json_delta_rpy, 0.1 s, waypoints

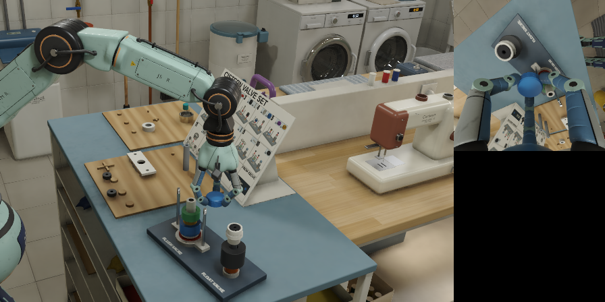R 507 -316 203, 0 0 -100, -57 82 0, 37, tips 0 -25 145, 23 14 146, -24 14 146. Base. Camera 78 -1272 902, 37 79 -48, 92 -39 6

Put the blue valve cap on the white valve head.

{"arm": {"position": {"x": -0.5, "y": -0.2, "z": -0.7}, "rotation": {"roll": 0.0, "pitch": 0.2, "yaw": -0.5}, "grip": 0.16, "thumb": {"thumb_x": 0.0, "thumb_y": 15.2, "thumb_z": -6.5}, "index": {"index_x": -20.9, "index_y": -10.3, "index_z": -10.0}, "middle": {"middle_x": 21.9, "middle_y": -11.2, "middle_z": -10.9}}, "base": {"forward": 1.2, "left": -16.4, "turn_left": 0.0}}
